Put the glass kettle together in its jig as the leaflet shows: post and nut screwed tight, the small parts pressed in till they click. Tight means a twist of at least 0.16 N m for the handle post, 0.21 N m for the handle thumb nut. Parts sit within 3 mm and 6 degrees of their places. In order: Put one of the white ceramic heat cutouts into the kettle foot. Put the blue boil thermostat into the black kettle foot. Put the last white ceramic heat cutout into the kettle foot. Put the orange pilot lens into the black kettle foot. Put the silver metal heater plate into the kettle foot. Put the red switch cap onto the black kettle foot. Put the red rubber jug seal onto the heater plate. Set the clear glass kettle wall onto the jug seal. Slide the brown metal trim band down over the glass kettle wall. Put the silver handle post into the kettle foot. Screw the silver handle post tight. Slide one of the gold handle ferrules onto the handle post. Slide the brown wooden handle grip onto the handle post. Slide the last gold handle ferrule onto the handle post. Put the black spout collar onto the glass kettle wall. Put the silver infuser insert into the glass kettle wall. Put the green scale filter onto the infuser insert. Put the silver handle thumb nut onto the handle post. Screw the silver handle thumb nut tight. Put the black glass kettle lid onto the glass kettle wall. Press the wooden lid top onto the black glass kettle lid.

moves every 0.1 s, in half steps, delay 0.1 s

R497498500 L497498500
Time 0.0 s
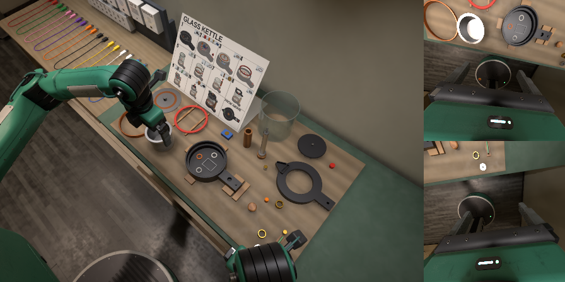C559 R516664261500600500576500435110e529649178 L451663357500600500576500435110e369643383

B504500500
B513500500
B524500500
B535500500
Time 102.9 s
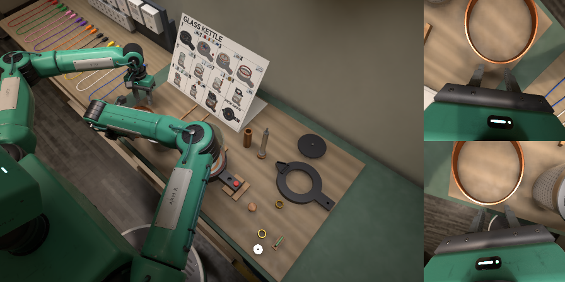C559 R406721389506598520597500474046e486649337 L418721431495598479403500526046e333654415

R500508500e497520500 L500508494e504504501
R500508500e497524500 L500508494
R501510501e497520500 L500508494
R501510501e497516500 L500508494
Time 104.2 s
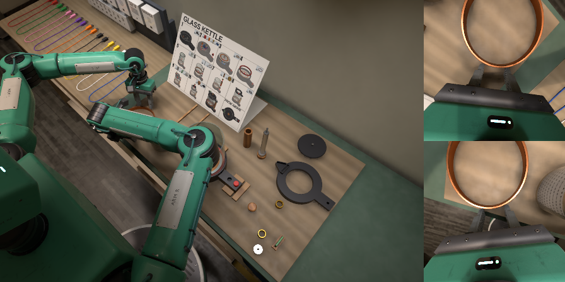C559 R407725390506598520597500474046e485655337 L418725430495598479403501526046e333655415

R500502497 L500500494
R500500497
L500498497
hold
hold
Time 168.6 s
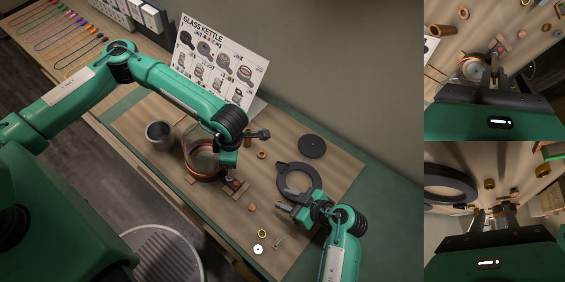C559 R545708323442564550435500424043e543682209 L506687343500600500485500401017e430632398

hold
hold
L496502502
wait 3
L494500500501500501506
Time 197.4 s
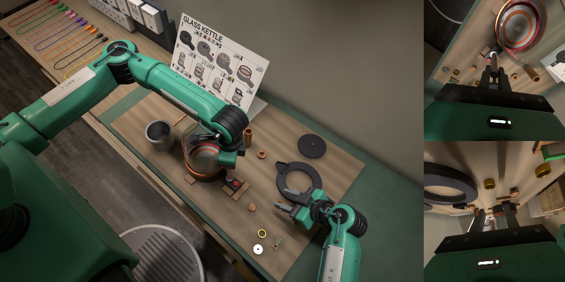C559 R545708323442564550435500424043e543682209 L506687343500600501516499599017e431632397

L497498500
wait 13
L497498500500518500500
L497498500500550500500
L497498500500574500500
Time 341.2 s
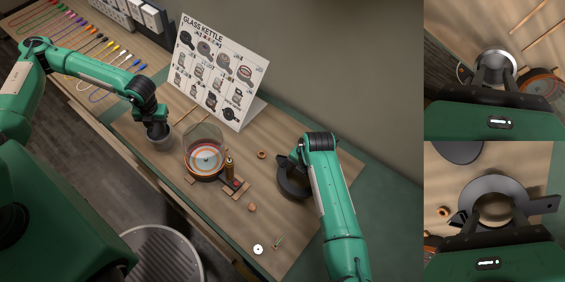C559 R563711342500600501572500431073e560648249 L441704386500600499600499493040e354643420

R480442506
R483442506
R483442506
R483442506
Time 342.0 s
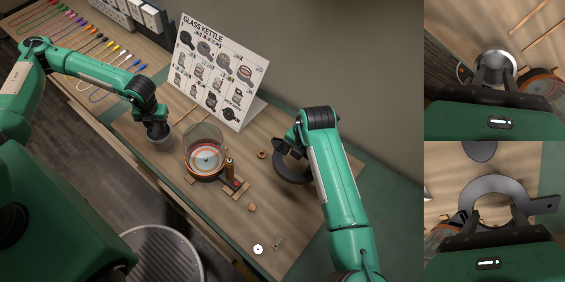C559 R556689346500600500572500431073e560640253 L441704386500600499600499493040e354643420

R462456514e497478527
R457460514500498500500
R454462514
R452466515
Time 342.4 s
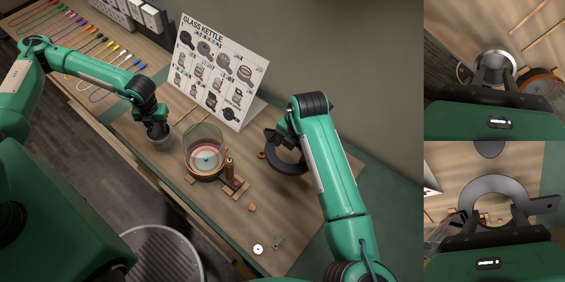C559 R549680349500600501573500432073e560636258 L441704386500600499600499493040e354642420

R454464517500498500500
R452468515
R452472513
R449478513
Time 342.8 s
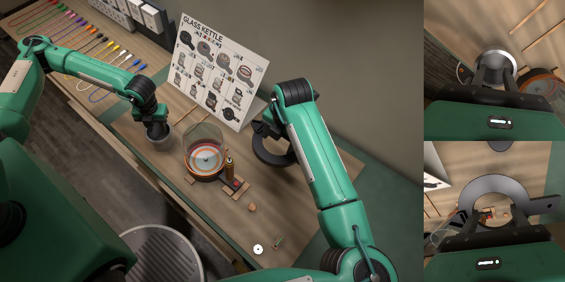C559 R539674353500600500574500432073e558633263 L441704386500600499600499493040e354642420

R447484510500498500500
R445490509
R442494506
R442498506
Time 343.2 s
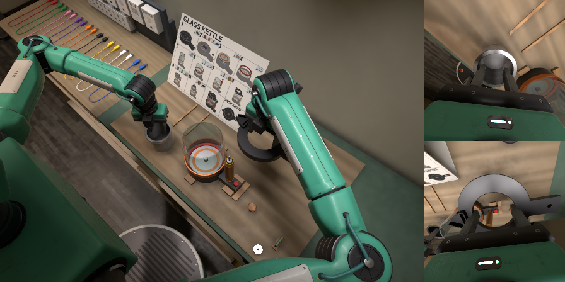C559 R528671355500600500574500433073e557633269 L441704386500600499600499493040e354642420

R439498506
R442498506
R441498504
R442498506e488494533
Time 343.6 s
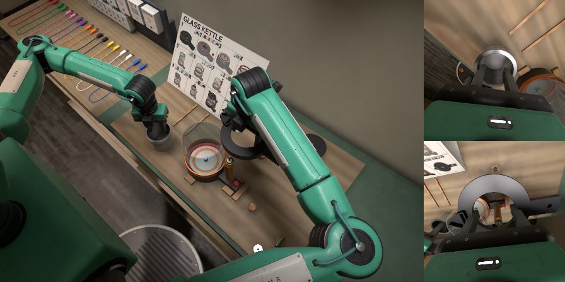C559 R515671357500600500574500433073e555633275 L441704386501600499600499493040e354642420

R442498506
R442496506
R441496504
R444498504
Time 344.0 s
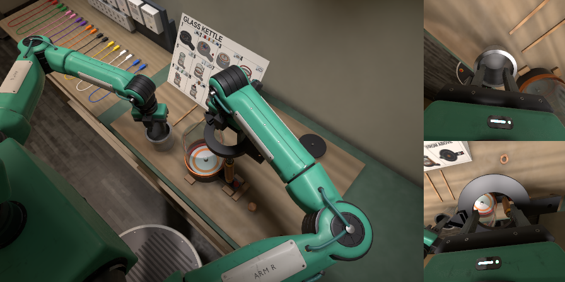C559 R503671359500600500574500433073e552632282 L441704386501600499600499493040e354642420

R449500504
R455502504
R460504504
R469506504
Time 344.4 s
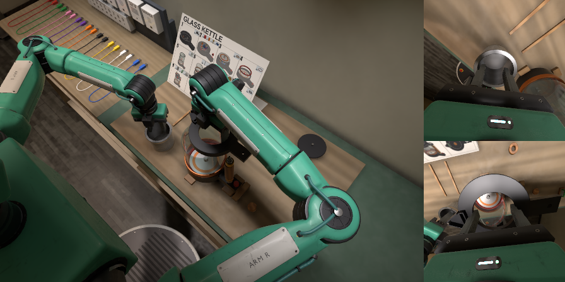C559 R492672360500600500574500433073e549632289 L441704386501600499600499493040e354642420

R475508504
R479508502
R482508499
R484506499
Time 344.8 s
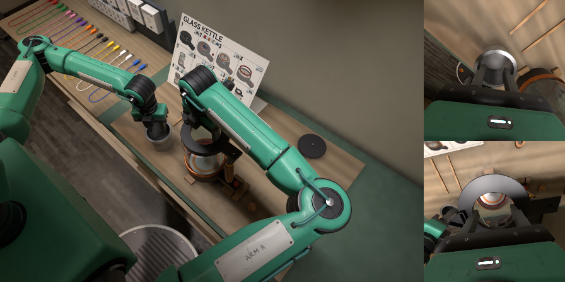C559 R487674361500600500574500433073e547633292 L441704386501600499600499493040e354642420

R489504500
R493502499
hold
R498500496
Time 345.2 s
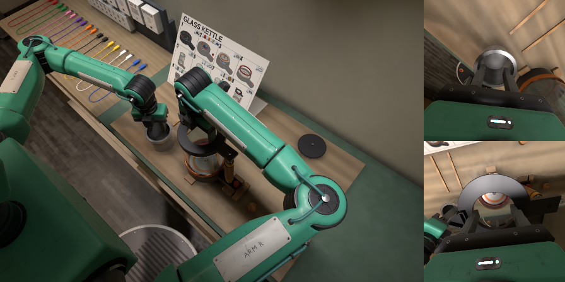C559 R485675362500600500574500433073e546634293 L441704386501600499600499493040e354642420

hold
hold
R500496497
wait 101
R500498497
R500500497
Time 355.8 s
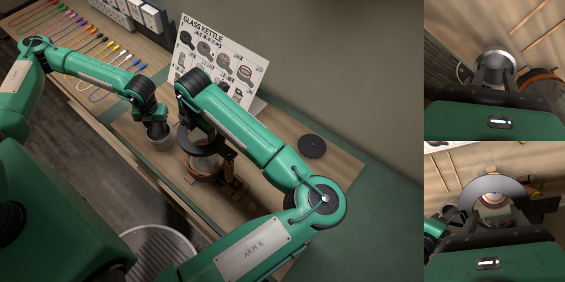C559 R485676362500600500574500433073e546634293 L441704386501600499600499493040e354642420

R499502499
R497502497
R498500496
R498500496
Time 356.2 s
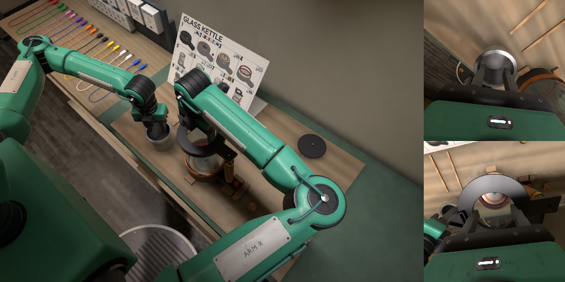C559 R484677362500600500574500433073e546635293 L441704386501600499600499493040e354642420

R500502497
R500502497
R500502497
hold
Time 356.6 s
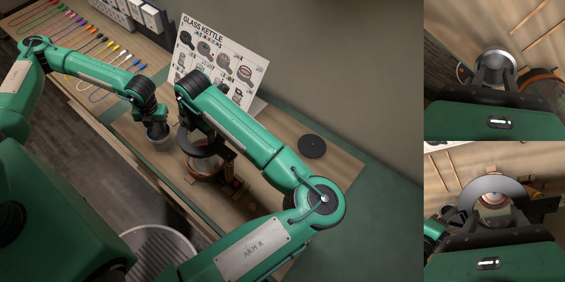C559 R484677362500600500574500433073e546635293 L441704386501600499600499493040e354642420

R500502497
R500502497
R500502497
R500502497
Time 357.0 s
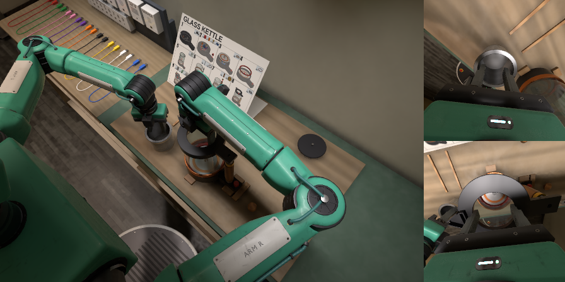C559 R484678362500600500574500433073e546636293 L441704386501600499600499493040e354642420

R500502497
R500502497
R500502497
R500502497
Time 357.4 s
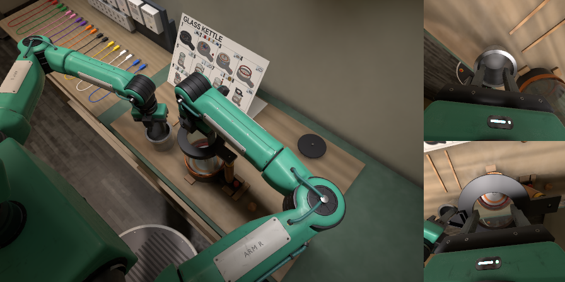C559 R484679362500600500574500433073e546636293 L441704386501600499600499493040e354642420

hold
R500500497
R500502497
R500502497
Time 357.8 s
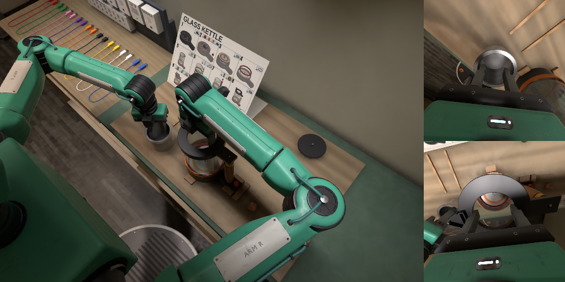C559 R484680362500600500574500433073e546637293 L441704386501600499600499493040e354642420

R500502497
R500502497
R500502497
R500502497
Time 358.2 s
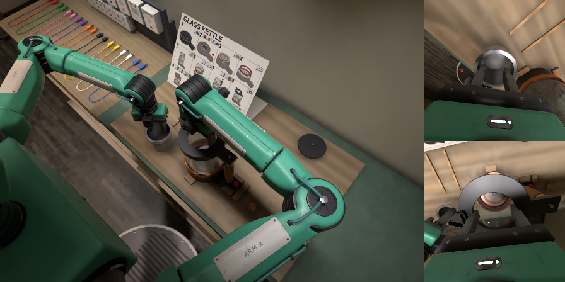C559 R485681362500600500574500433073e546637293 L441704386501600499600499493040e354642420

R500502497
R500502497
R500502497
R500502497
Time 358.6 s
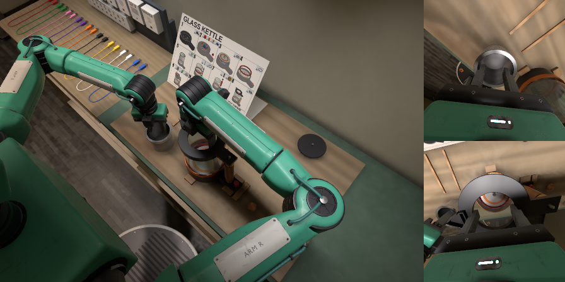C559 R485682362500600500574500433073e546638292 L441704386501600499600499493040e354642420

R500502497
R500502497
R500502497
hold
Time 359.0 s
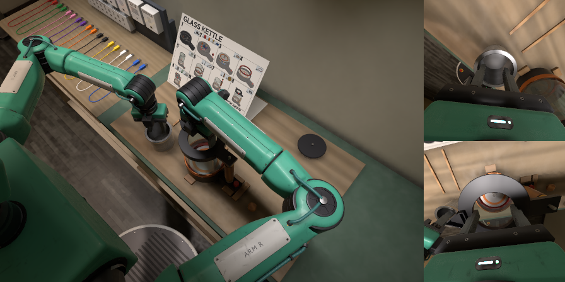C559 R485683362500600500574500433073e546638292 L441704386501600499600499493040e354642420

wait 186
R500500497500500500490
R500500497500500500490
R500498497500500500490
hold
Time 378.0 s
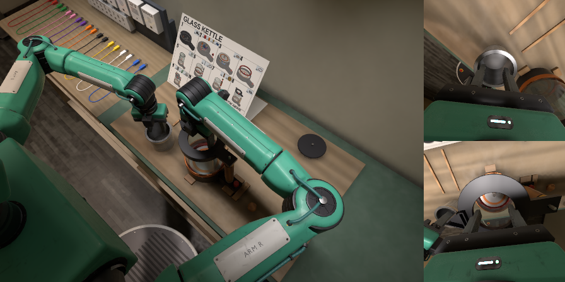C559 R485683362500600500574500433061e546638292 L441704386501600499600499493040e354642420

hold
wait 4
R501500496
hold
hold
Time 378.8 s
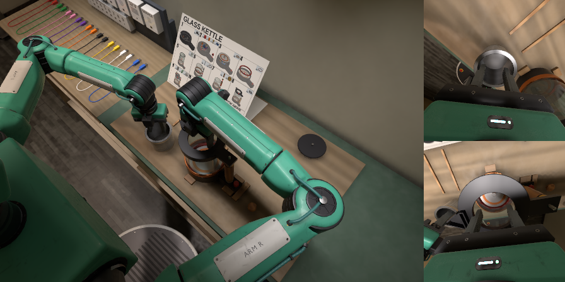C559 R485683361500600500574500433056e546638292 L441704386501600499600499493040e354642420

hold
R499494499
R497490497500500500503 L500500497500500500504
R499484499 L501502496
R500478497500500500495 L501504496
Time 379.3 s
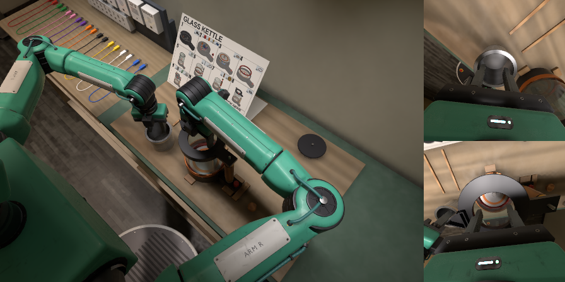C559 R484682361500600500574500433059e546637293 L441705386501600499600499493044e354643420

R501470499 L503506497
R500466497 L504506496
R500466497 L503506494
R501468493500500500495 L501504496500500500504
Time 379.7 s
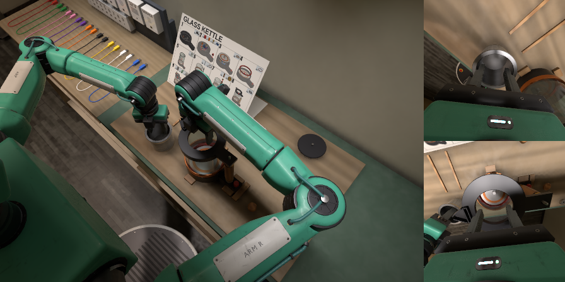C559 R485676361500600500574500433053e546634293 L442706385500600499600499493044e355643420

R508472480 L500506497
R516476466500500500496 L500506497500500500506
R528486447 L501506496
R538492428500500500495 L501506499
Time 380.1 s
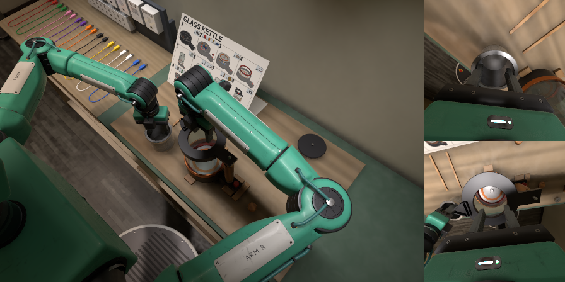C559 R487671357500600500574500433044e549632287 L442708385500600499600499493052e356644420

R544498415 L500506497
R546498411500500500495 L500506497
R547500410 L500504497
R550502412500500500496 L500502497501500499505
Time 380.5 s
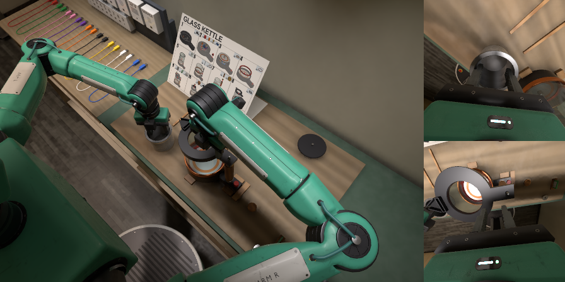C559 R496670339500600500574500433034e557633268 L442710385500600499600500493052e356645420

R550510418e523504398
R549518425 L499498499500500500497
R550528432
R555538439500500500497
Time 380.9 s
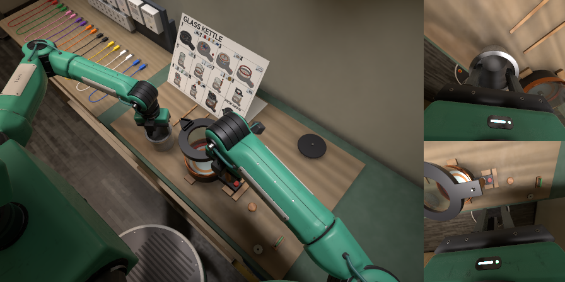C559 R507673323500600501574500433030e561635245 L442710385501600499600499493054e355646420

R555550445
R555554448
R557554449
R557552449499500499497
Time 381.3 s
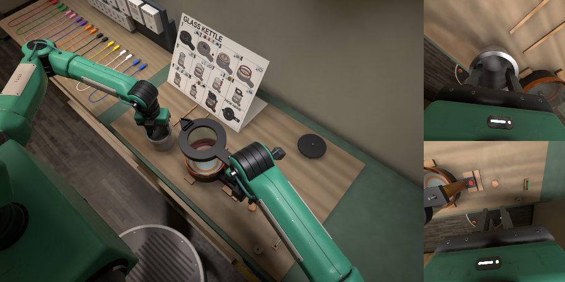C559 R519684311500600501574501433027e560640225 L442710385501600499600499493054e355646420

R555550450
R554550452e482500428
R552550450
R548550452
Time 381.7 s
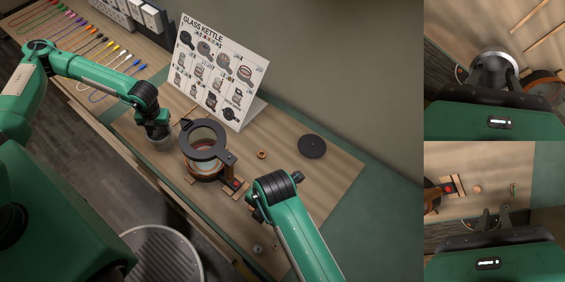C559 R532696301500600500574500433024e556641209 L442710385501600499600499493054e355645420

R541548462
R533542471500500500503
R522538480
R514536485500500500497
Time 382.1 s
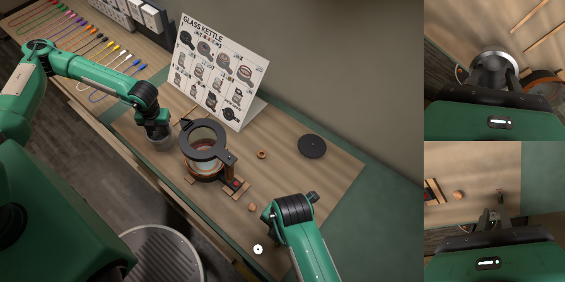C559 R540706293500600500574500433027e553641201 L442710385501600499600499493054e355645420

R507532490
R503528494
R500522497
R499518501
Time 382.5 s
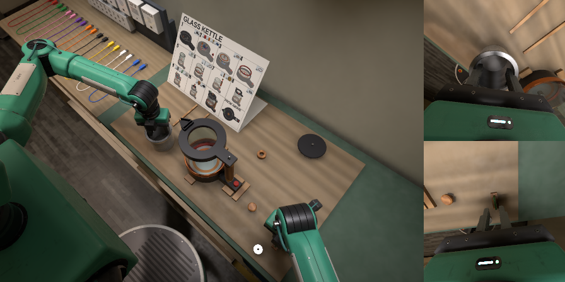C559 R542713291500600500574500433022e552643200 L442710385501600499600499493054e355645420

R499512501
R499506499
hold
L499498499
